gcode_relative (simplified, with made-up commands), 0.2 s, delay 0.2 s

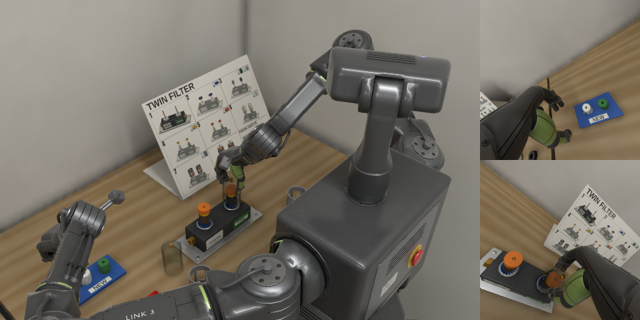R 461 -131 958, 0 -1 -100, 99 -12 0, 42, tips 15 17 124, 23 74 125, 7 75 125, -10 43 56, -22 41 51. L 527 305 970, 0 0 -100, -99 -17 0, 47, tips 15 -16 124, 24 -78 125, 6 -77 125, -10 -40 66, -22 -39 60. Base. Camera -261 610 1862, 53 -57 -62, -73 -69 1

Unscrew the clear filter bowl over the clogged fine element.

T1 G91 G1 X0.1 Y0.5 Z0.1 A-0.1 B-0.1 C7.9 S27.4
T2 G91 G1 X-0.1 Y-0.3 Z0.1 A0.0 B0.0 C0.0 S47.2
